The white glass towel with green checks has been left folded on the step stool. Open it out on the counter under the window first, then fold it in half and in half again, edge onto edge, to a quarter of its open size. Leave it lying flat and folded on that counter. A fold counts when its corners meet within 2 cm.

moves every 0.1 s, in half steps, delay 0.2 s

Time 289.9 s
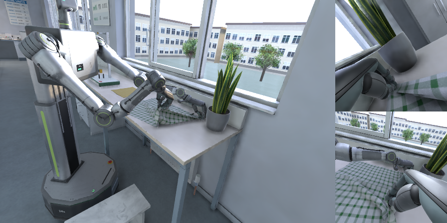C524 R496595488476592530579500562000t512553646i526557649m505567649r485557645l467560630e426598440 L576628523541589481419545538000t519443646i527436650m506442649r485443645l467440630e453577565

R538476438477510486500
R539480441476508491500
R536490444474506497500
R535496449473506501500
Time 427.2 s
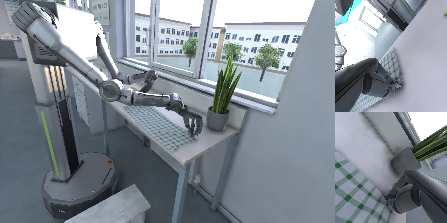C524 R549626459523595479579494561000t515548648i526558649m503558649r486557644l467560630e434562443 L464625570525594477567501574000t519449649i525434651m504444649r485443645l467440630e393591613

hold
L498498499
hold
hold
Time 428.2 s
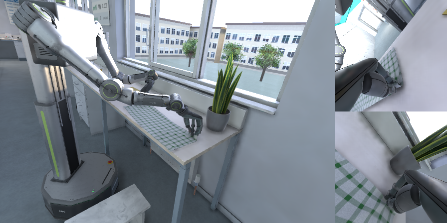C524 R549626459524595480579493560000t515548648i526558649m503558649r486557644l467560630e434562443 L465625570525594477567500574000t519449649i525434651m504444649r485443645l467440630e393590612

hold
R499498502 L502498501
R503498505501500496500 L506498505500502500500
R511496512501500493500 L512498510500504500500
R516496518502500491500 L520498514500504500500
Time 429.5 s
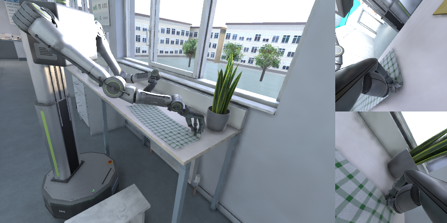C524 R554626463531593481579486560000t515548648i526558649m503558649r486557644l467560630e437559446 L470625574524594476570500571000t519449649i525434651m504444649r485443645l467440630e399588614

hold
hold
R496496499t507535483i497481491m502492495r499503501l499503500 L500496500t501482493i499515495m501501498r500497500l500498500
R497494500t504512494i499503500m501508499r499510501l498512501 Lt500500498i500497500m500488500r500491500l498490501
R497494500501500498500t503485500i500524502m501521501r500522501l499527501 L502494501t499521500i500484500m500474501r499470502l499476501
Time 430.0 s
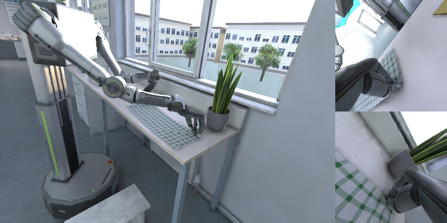C524 R555626463531593481579486560000t515547648i526558649m503558649r486557644l467560630e437559446 L470625573524594476570500572000t519449649i525434651m504444649r485443645l467440630e399588614

R499494502t503475501i500525501m501527501r500525500l501528499 L502494501t499524499i499477499m500470501r500477500l500473500
R497494500t502470502i500526498m502523500r501518500 L503494503t499526499i500478497m501479500r501485499
R497492500501500498500t500484501i500513498m501513499r500511499 L502494504t499514499i500488497r501492498l502490499
R497492500503500497500t500495500i500505499r500506499l500503500 Lt500506500i500496499
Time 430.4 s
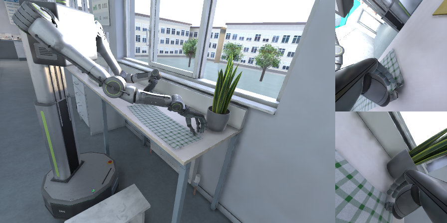C524 R555626464532593482579485560031t518532648i525581651m504581650r485581645l467587631e437559446 L471625574524594476570500571033t518469649i525418651m504417650r485417646l466415631e399587615

R496494502m500501500 L502494501t500501500
R497494500r500502500 L502494501
R497492500501500498500 L502494501
R497492500 L502496501
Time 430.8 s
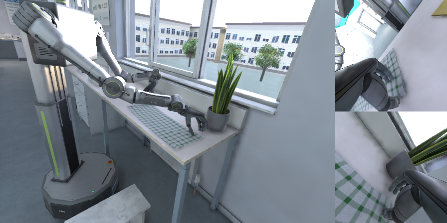C524 R555625464533593483578484560049t518522648i525589649m505589649r485589644l467592630e437559446 L472624575524594476570500571049t518478648i525411649m505411649r485411644l467409630e400587615

R497492500503500497500 L502496501
R497494500 L502494501
R497494500 L502494501
R497494500501500498500 L502494501
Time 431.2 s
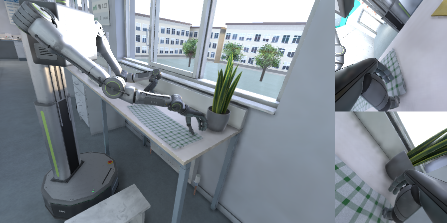C524 R556624464534593483578482560049t518522648i525589649m505589649r485589645l467592630e436559446 L472624575524594476570500572049t518477648i525411649m505411649r485411644l467409630e401586616

R497494500 L502494501
hold
hold
R496496499
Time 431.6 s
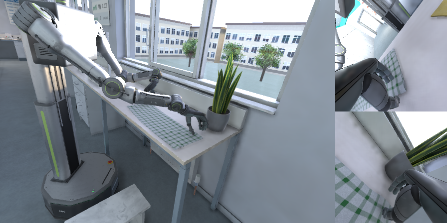C524 R556624465534592484578481560049t518522648i525589649m505589649r485589645l467592630e436560446 L473623576524594476570500572049t518477648i525411649m505411649r485411644l467409630e401586616

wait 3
R496496499
R496486499e507482501 L498488499e507488498
R496470499e507464501 L498472499e508472496
R496452499e506450499 L498452499e507456498
R496442499e506444499 L496442499e507448498
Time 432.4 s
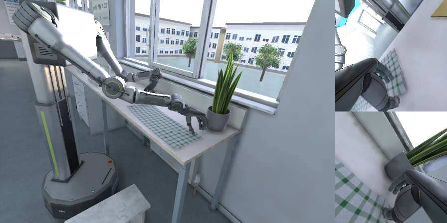C524 R556623465534592484578481560049t518522648i525589649m505589649r485589645l467592630e436559446 L473622576524594476570500572049t518477648i525411649m505411649r485411644l467409630e402585617

R494442498e506444499 L496444499e507448498
R496454499e509440502 L498456499e505452494
R496474499e509456502 L498476499e505468494
Re509472502
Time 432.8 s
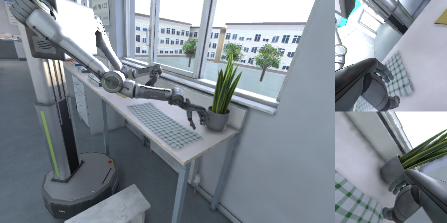C524 R556613465535592484578481560049t518522648i525589649m505589649r485589645l467592630e436552446 L473613576525594476570500571049t518477648i525411649m505411649r485411644l467409630e402578617

hold
hold
hold
hold
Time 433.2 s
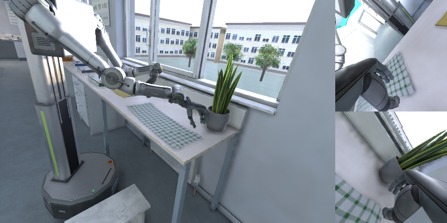C524 R556612465534592484578481560049t518522648i525589649m505589649r485589645l467592630e436548446 L473611576524594476570500572049t518477648i525411649m505411649r485411644l467409630e402574617

R487494500500496500500t500498500i500502500m500502500r500502500l500502500 L502494491502496501500t500502500i500498500m500498500r500497500l500497500
R476494501499490502500t500496500i500504500m500504500r500504500l500504500 L506494484502490504500t500504500i500497500m500496500r500496500l500495500
R456492505499480504500 L516490469502480507500i500497500r500496500
R441490508499472507500t500498500i500502500 L520490457504472508500
R429488514499464510500 L528486448505464509500
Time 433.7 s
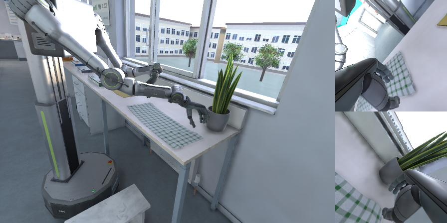C524 R555611465535593484577482561052t518521648i525591649m505591649r485591645l467594630e435550446 L474611575524594477568500573052t518479648i525409649m505410649r485409644l467406630e402574616

R423488514500460513500 L529486443505460512500
R422488516500458513500 L532484443505458512500
R420490514500458513500 L532486443505458512500
R421490517500458513500 L533486442505460512500
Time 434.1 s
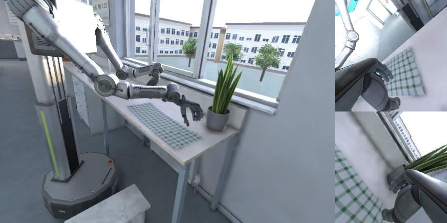C524 R544610467533594490564486575056t518519648i525593649m505593649r485593645l467596630e428557442 L478609567522596484552502585056t518481648i525408649m505408649r485407644l467404630e405575610

R421488517498458514500 L532486443505460512500
R421488517498458514500 L530486442505460512500
R422488516498458514500 L530486442505458509500
R421492517498460514500 L532488440505458509500
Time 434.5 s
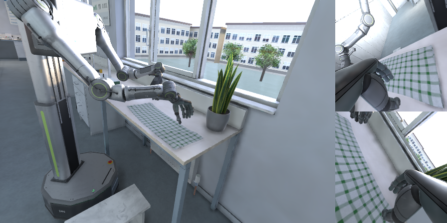C524 R530608470528596496544491589056t518519648i525593649m505593649r485593645l467596630e423561440 L484608558516598493529502596056t518481648i525408649m505407649r485407644l467404630e409576601

R422496518498460514500 L531492438504460511500
R421502526500458513500 L532500433501462508500
R422506528498456512500 L532508430499462507500
R422512531498456512500 L532514428498462506500
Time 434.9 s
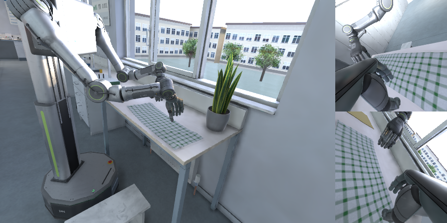C524 R516607473521598501521495598056t518519648i525593649m505593649r485593645l467596630e420564439 L490606548510600499503501600056t518481648i525408649m505407649r485407644l467404630e412576591

R422514534495456512500 L532516425498464506500
R422516537495458512500 L530516423496464505500
R422516537497458510500 L530518423496464505500
R422516537497458510500 L530520423496462505500
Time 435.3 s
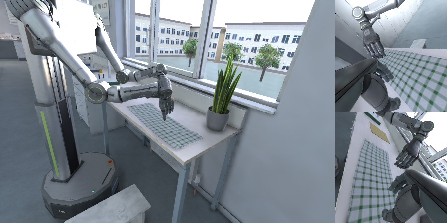C524 R502609478515599504495497600056t518519648i525593649m505593649r485593645l467596630e418566442 L496608535504600500480501598056t518481648i525408649m505407649r485407644l467404630e414576580

R422516534495456509500 L530518423497464503500
R425516534495458509500 L529518425497464503500
R432514532495462509500 L526516431497468503500
R446512528498470509500 L521512447497474503500
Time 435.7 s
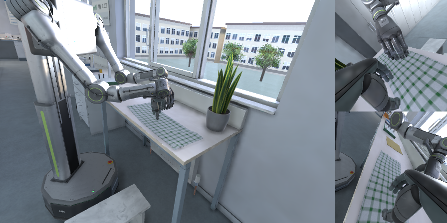C524 R488613485509600504470499595056t518519648i525593649m505593649r485593645l467596630e414569449 L502612522500600499458501591056t518481648i525408649m505407649r485407644l467404630e415575568

R461508519498478506500 L515508463497482500500
R477504512499488504500 L505504481498490499500
hold
hold
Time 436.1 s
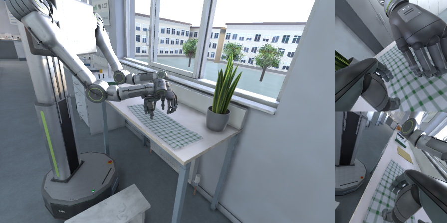C524 R478615489504600503451499587056t518519648i525593649m505593649r485593645l467596630e412570455 L507615511498600497444501583056t518481648i525408649m505407649r485407644l467404630e416573560

hold
hold
hold
hold
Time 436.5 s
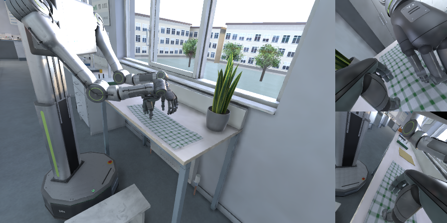C524 R477615490503600503450499586056t518519648i525593649m505593649r485593645l467596630e412570456 L507615510498600497442502582056t518481648i525408649m505407649r485407644l467404630e416573559

R499498502
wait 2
R498508499 L498508499
R500520497 L498520499
R501534496 L498532499
R503538497 L498540499
R503538497 L497538500
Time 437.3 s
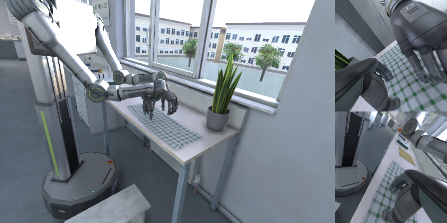C524 R477617490503600503450499586056t518519648i525593649m505593649r485593645l467596630e412570456 L507617510498600497442502582056t518481648i525408649m505407649r485407644l467404630e415573559

R500530497 L497532500
R498518499 L497518500
hold
hold
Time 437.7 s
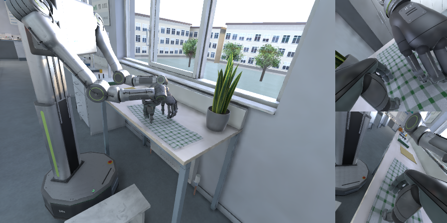C524 R478624489503600503450499586056t518519648i525593649m505593649r485593645l467596630e412569455 L507624510498600497442501582056t518481648i525408649m505407649r485407644l467404630e415573559

hold
R500502497 L497502500
R501506496 L497504500
L497504500
hold
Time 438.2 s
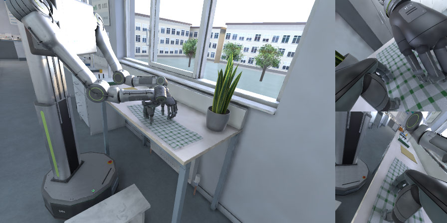C524 R478625489503600503450499586056t518519648i525593649m505593649r485593645l467596630e412570455 L507625510498600497442502582056t518481648i525408649m505407649r485407644l467404630e415573559

hold
R497498500
hold
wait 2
R497502500 L498500499
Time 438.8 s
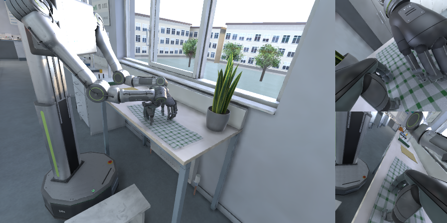C524 R479626489503600503450499586056t518519648i525593649m505593649r485593645l467596630e413569455 L507626510498600497442502582056t518481648i525408649m505407649r485407644l467404630e415573559

R497504500 L498504499
R497504500
L497500500
hold
hold
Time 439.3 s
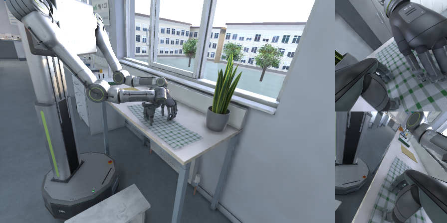C524 R479627489503600503450499586056t518519648i525593649m505593649r485593645l467596630e413569455 L507626510498600497442502582056t518481648i525408649m505407649r485407644l467404630e415573559

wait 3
R498502499 L497502500
R498506499 L497504500
hold
R499502502
hold
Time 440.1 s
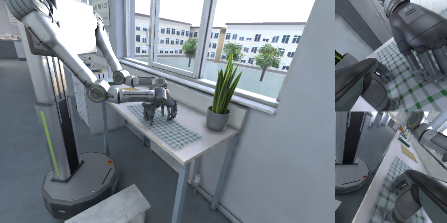C524 R479628488503600503450499586056t518519648i525593649m505593649r485593645l467596630e413569455 L507627510498600497442502582056t518481648i525408649m505407649r485407644l467404630e415573559

hold
R497504500 L500502500
L500504500
R497506500
hold
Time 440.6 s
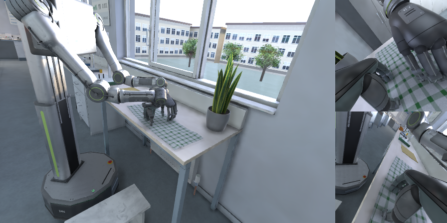C524 R479628489503600503450499586056t518519648i525593649m505593649r485593645l467596630e413569455 L507627510498600497442502582056t518481648i525408649m505407649r485407644l467404630e415573559

hold
hold
L497502500
hold
Lt500500501m499499500
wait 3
Rt500504500i500497500m500497500r500497500l500497500 Lt500496500i500503500m500503500r500503500l500502500
Rt500506500i500495500m500495500r500495500l500496500 Lt500494499i500505500m501505500r500505500l500503500
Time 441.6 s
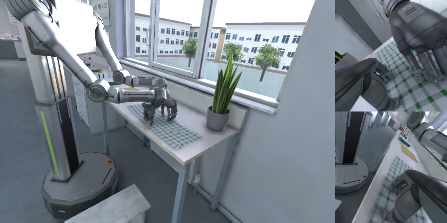C524 R479628489503600503449499586056t518519648i525593649m505593649r485593645l467596630e413569455 L507627510498600497442501582056t518481648i525408649m504407649r485407644l467404630e415573559

Rl500496500 Ll500503500
Ri500495500m500495500r500495500l500496500 Li500504500m500505500r500505500l500503500
Rt500505500i500495500m500495500r500495500l500495500 Lt500496500i500504500m500505500r500505500l500503500
Ri500495500r500495500 Li500504500m500505500l500503500
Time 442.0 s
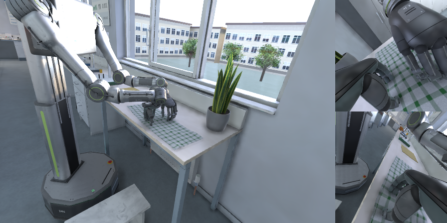C524 R479628489503600503449499586050t518521648i525590649m505588649r485588645l467592630e413569455 L507628510498600497442501582048t518477648i525412649m505411649r485411644l467407630e415573559

Rt500505500i500495500m500495500r500495500l500495500 Lt500496500i500504500m500505500r500504500l500504500
Rt500505500i500495500m500495500r500495500l500495500 Lt500496500i500504500m500505500r500504500
Rt500506500i500495500r500495500l500495500 Lt500496500i500504500m500505500r500504500l500504500
Rt500506500i500494500m500495500r500495500l501495500 Lt500496500i500504500m500505500r500504500l500504500
